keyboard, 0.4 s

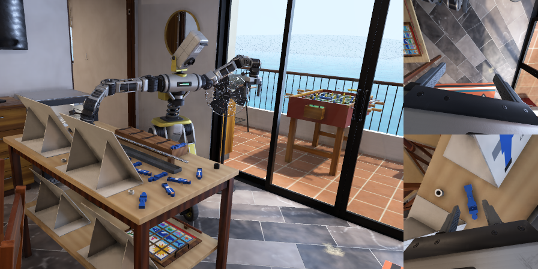R -611 532 1548, -29 96 -1, -4 0 100, 52. L 354 321 2067, 0 100 0, 82 0 57, 110. Base. Camera 610, 1 29 96, 100 -5 0

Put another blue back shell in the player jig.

R> f45 s1
